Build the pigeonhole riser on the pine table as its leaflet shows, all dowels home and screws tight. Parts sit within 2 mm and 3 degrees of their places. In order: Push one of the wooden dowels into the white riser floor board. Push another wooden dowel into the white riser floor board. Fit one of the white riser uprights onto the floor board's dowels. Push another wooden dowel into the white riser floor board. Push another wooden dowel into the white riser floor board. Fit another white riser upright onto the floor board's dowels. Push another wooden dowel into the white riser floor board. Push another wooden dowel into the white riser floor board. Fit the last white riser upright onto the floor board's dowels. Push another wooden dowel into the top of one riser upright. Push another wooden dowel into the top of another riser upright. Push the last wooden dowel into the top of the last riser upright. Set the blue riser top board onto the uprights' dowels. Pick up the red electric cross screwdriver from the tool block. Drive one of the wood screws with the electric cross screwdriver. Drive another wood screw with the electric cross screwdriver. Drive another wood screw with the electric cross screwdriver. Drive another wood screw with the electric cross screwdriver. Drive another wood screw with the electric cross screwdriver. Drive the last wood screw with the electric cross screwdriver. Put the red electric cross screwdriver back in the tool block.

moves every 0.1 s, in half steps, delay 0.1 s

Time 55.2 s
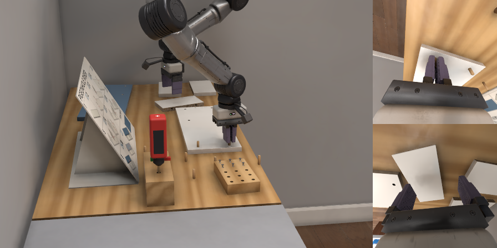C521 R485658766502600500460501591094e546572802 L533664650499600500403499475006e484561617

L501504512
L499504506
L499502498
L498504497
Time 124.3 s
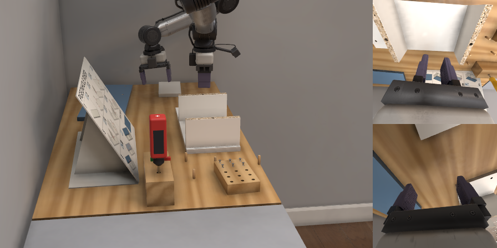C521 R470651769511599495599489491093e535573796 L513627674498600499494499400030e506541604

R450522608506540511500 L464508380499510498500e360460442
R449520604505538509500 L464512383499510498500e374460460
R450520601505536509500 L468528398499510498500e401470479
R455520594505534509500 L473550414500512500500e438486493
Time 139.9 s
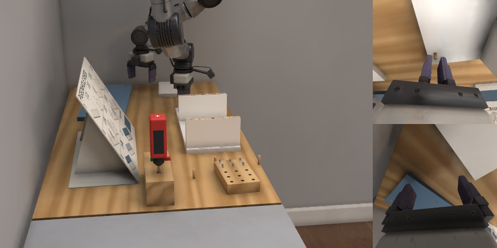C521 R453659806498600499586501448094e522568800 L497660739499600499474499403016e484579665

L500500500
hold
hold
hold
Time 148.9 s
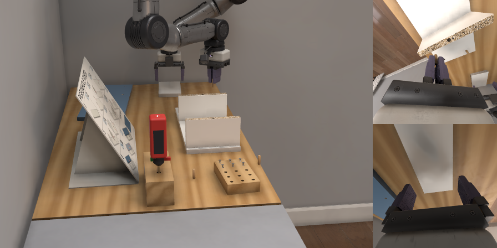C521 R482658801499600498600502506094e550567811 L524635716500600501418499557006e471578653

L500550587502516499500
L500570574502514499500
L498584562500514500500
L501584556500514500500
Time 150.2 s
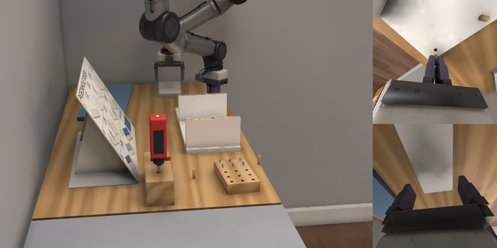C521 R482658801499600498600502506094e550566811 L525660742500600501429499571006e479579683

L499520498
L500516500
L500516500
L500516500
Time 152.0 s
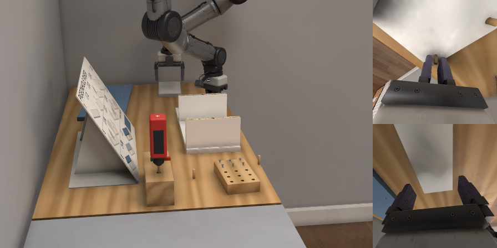C521 R482658801499600498600502506094e550566811 L525665741500600501429499571016e481579685

L500494500
L498488501
L498478501
L496476495
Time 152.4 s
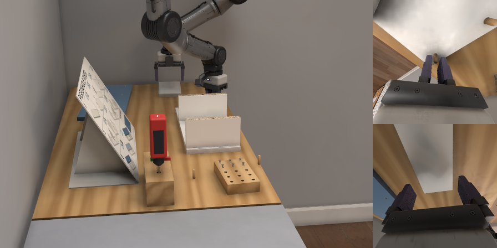C521 R482658801499600498600502506094e550566811 L525664741500600501429499571016e480579685

L493484491
L489496486
hold
hold
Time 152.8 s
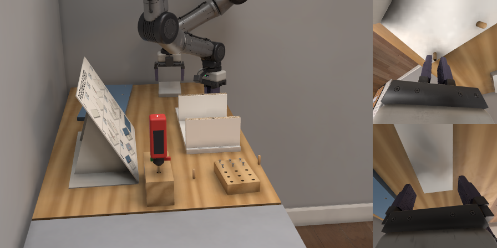C521 R482658801499600498600502506094e550566811 L523660740500600501429499571016e478580682

L500500500500500500484
hold
hold
hold
hold
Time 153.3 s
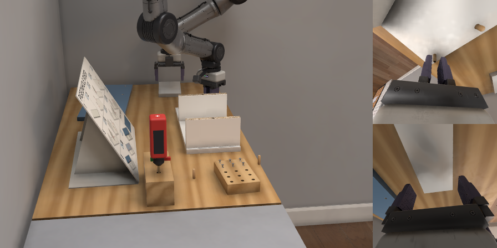C521 R482658801499600498600502506094e550566811 L523660739500600501429499571016e477580681

hold
hold
L501504502
L500510500
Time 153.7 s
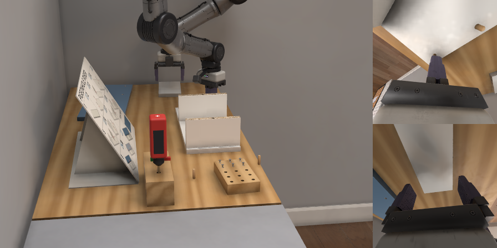C521 R482658801499600498600502506094e550566811 L523660739500600501429499571000e477580681

L499514498
L496518495
L496520495
L494524492
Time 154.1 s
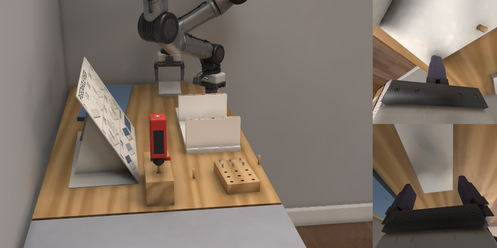C521 R482658801499600498600502506094e550566811 L523662739500600501429499571000e478579682

L494524492
L494524492
L495518494
L496510495
L498508497
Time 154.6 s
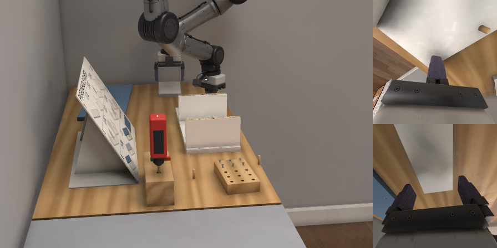C521 R482658801499600498600502506094e550566811 L523663739501600502429499571000e478579682

hold
hold
R498504507501500494500 L499498498
R496512514501500489500 L500488500
R491522525501500482500 L501478502
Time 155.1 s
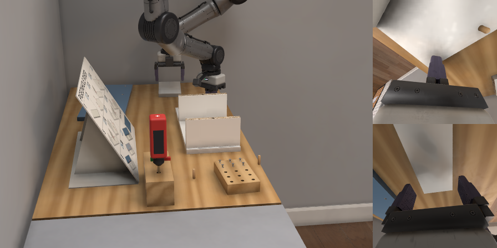C521 R483658801499600498600501506094e549567811 L523663739500600501429499571000e478580682

R494530531500500474500 L501476502
R494536525499500480500 L500486500
R497536510500500490500
R505528503 L502500499
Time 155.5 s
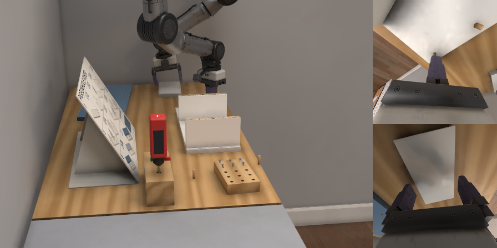C521 R481663807513599499599487506094e538567808 L523659739500600501429499571000e477580681

R508514501
R506508501501502507500
R506508501500502513500
R506508501501500517500 L500500500
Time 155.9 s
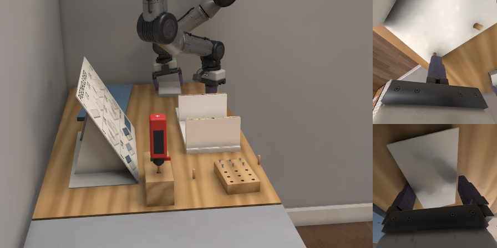C521 R482668807514599498599486506094e536568806 L523659739500600501429499571000e477580681

R503508500499498518500
R503510500500500516500
R500510500499500511500
R500508500
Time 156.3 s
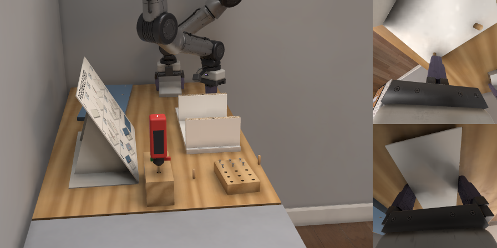C521 R483670807502600498600498506094e542569807 L523659739500600501429499571000e477580680

R500508500500500503500
hold
hold
hold
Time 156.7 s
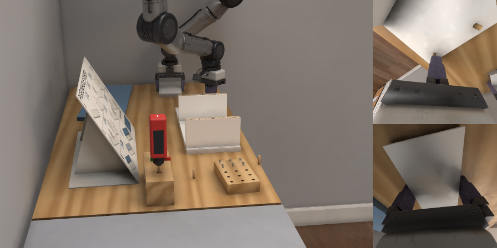C521 R483671807499600498600501506094e542569806 L523659739500600501429499571000e477580680

R500500500500500500460
R500500500500500500460
R500500500500500500460
hold
hold
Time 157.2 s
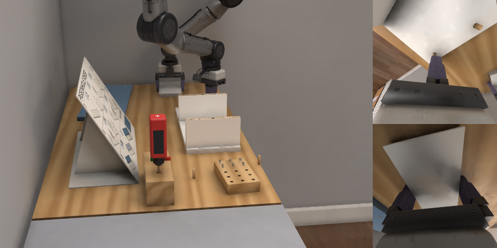C521 R483671807499600498600501506093e542569806 L523659739500600501429499571000e477580681

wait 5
R502490499 L498486501500494497540
R502478496500498503500 L497466500499486493540
R504456482496492511500 L497438500499474483540
R506438459492484522500e567482533 L496416501499464476540
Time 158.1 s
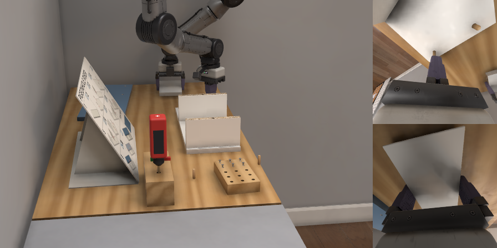C521 R483669807498600498600502506093e544569807 L522656740502600501426501567000e476580679

R510426436489476531500e583476534 L491398502499456473535e482500448
R511424417485472540500e587476526 L488390504498452471500e489498450
R511422410482468545500 L488388504496450470500
R511420410483466546500 L487388506496450470500
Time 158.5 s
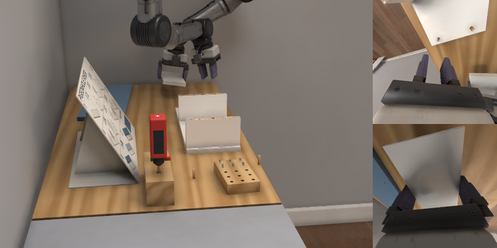C521 R484655795478597490595523520093e560564813 L521635740521598504411517543034e473580668

R511418414483468546500 L482394506498450468500
R509418414483468546500 L474402505499450470500
R510420419484468544500 L458422508498450471500
R510426426485472540500 L439444510496450470500
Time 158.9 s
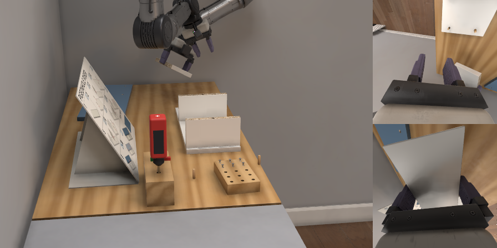C521 R486638777453583471575555536093e574559816 L517613742539591513408538509042e475579658

R509444444488480530500 L416468516498450468500
R509466463492486519500 L401488517498450468500
R504484482 L401508517498452471500
R501494494500498503500 L412522514500456474500
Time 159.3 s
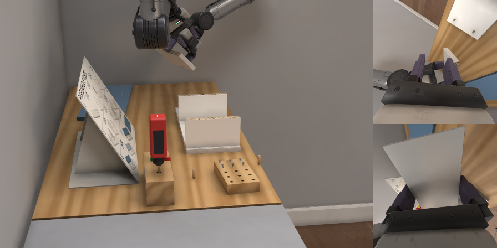C521 R488627765442569457556572541093e579556818 L504605744550583525418555481042e474577652

L437526507499468480500
L461520505500480487500
L481512505499490496500
L494504502500496500500
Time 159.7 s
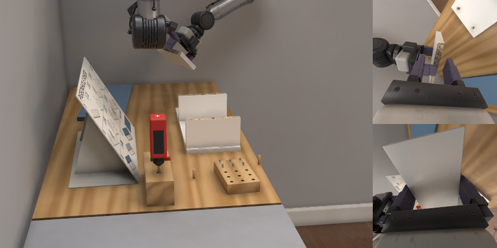C521 R488626764441568456553574542093e579556818 L487608747555574539438567460042e472577648

L500500500
hold
hold
L505508503
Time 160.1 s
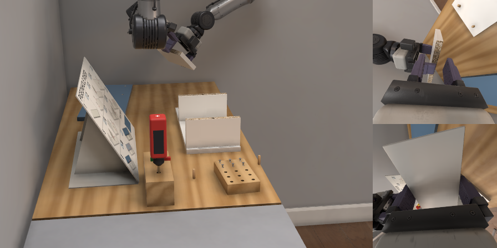C521 R488626764441568456553574542093e579556818 L487609748554574540439567458042e473576648

L511516507
L520530515
L530542522
L534546524
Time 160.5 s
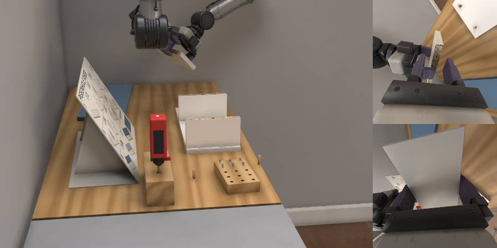C521 R488626764441568456553574542093e579556818 L490614750554574540439567458042e474577650

L533544522
L522534518
L516520513
L505508506
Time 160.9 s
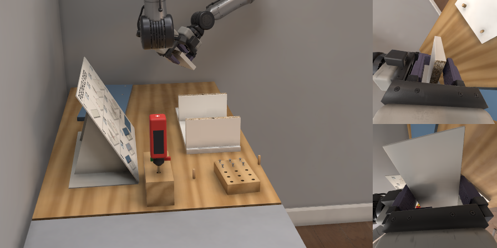C521 R488626764441568456553574542093e579556818 L496622754554574540439567459042e478578654

L501504502
hold
L500500500500500500460
L500498500500500500460
L500500500500500500460
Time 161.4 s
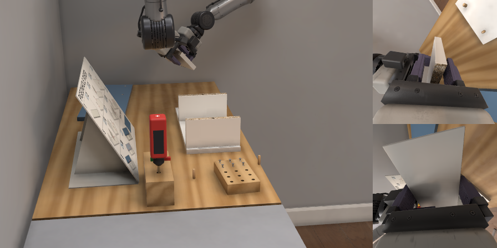C521 R488626764441568456553574542093e579556818 L496623755554574540439567459042e478578655

L500500500
L500500500500500500465
hold
hold
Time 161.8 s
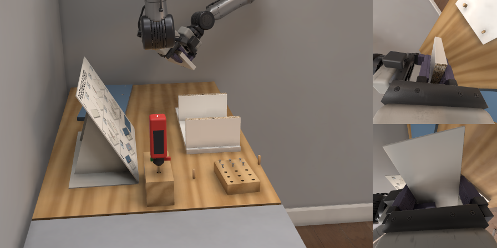C521 R488626764441568456553574542093e579556818 L496623754554574540439567458017e478578655

R500500500500500500500
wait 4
R500500500500500500514
hold
hold
hold
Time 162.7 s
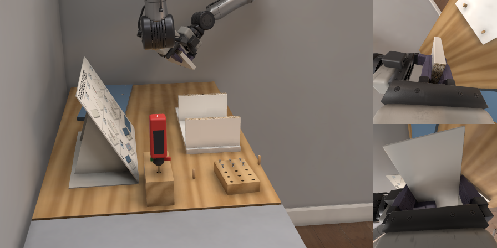C521 R488626764441567455553574541093e579555818 L496623755554574540439567458016e478578655

R501498502
R507494505
R514484512502500499460
R525472519502500499460
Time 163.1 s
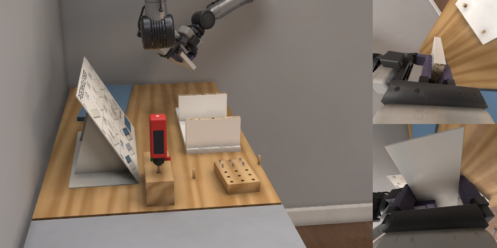C521 R489625765441567455553574542094e580555819 L496623755554574540439567458016e478578655

R539472510506498495460e531472516 L500504497502510503500
R553482493514494489500 L503510490506528511500
R564502468524490481460 L503516485509544518500
R573522445533488474460 L505520481510552523500
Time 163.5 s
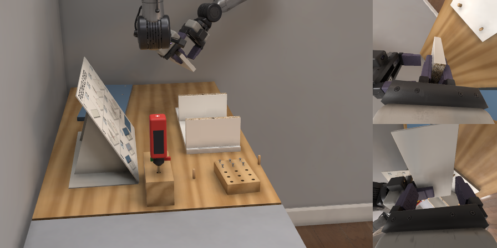C521 R498620765446574459556568548078e586550821 L497624753555576535431565469016e476579656

R579532432541486468460 L505522481510554523500
R583534427542486467460 L504522479510554523500
R578532428541486468460e506542427 L505522483510552523500
R572530433538486470460 L505522483510552523500
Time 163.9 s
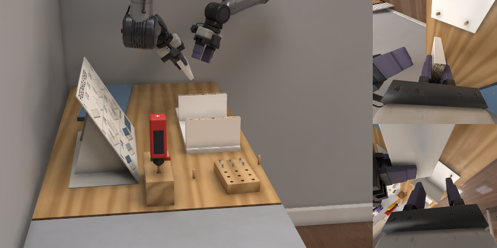C521 R515626751468592478562538569042e592556808 L498629749553583520415553504016e466579660

R556524448531488475463 L503520485510554523500
R540518463522492483500 L500520484510554523500
R521510481513496490500 L503520485510554523500
R509504493506498495500 L502520486510552523500
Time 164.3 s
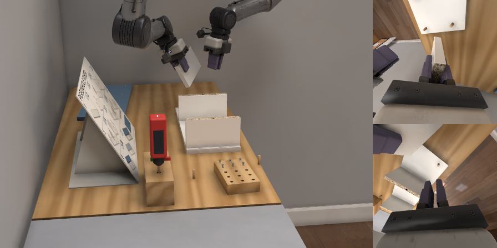C521 R525631742484599495560513579006e592563795 L498634745544590507417538541016e459578664

L500522484509552521500
L500522484509554521500
L503520485510554523500
L503518485510554523500
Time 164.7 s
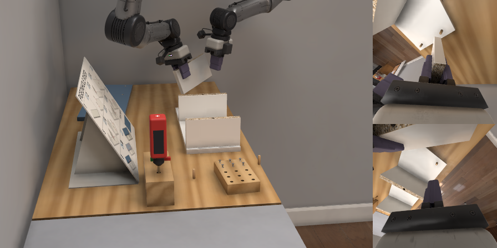C521 R526631741486599497560511579000e592564794 L498639741530596499434521572016e453578669

L502520486510552523500
L500520487510552523500
L500518487509552521500
L501518489508550519500
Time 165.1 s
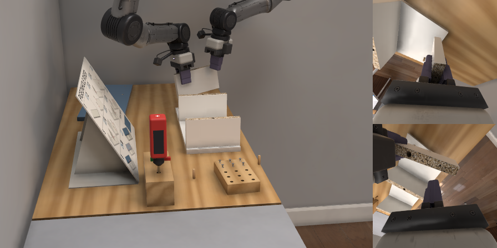C521 R526631741486599497560511579000e592564794 L498644738512599498465506593016e450577674

L501514492508542517500
L501510494506528511500
L500504497504516505500
L500502500501506502500
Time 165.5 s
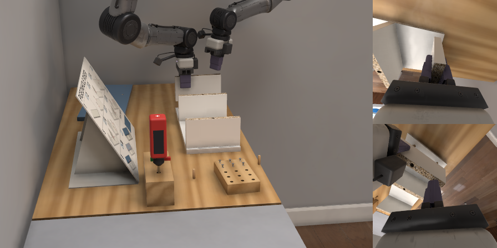C521 R526631741486599497560511579000e592564794 L497647737501600501490499600016e449577677

hold
L500498500
hold
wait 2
R500504500 L500506500
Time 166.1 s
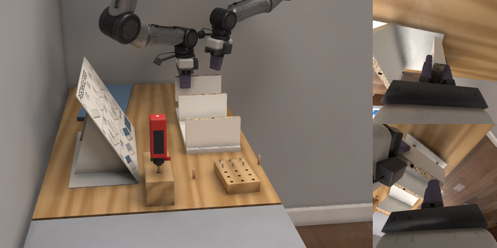C521 R526631741486599497560511579000e592564794 L497647737501600501492499600016e448576677

R501510502 L503512500
R503518500 L503514500
R504524502 L503512500
R502528499 L500514500
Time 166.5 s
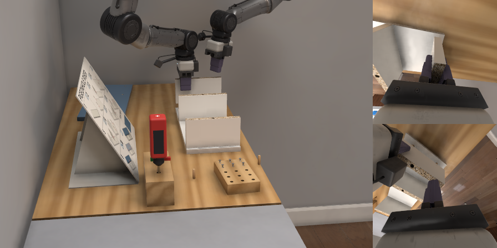C521 R526634741486599497560511579000e591564794 L498649737501600501492499600016e449577677

R500526500 L499514498
R500520500
R501512502 L500502500
R500506500
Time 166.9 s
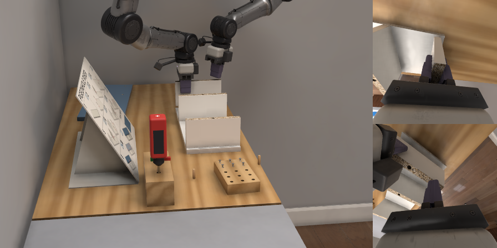C521 R526639741486599497560511579000e591565793 L498651737501600501491499600016e450577678

hold
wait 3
R502502499
R502506499 L500504500
R501512502 L499506498
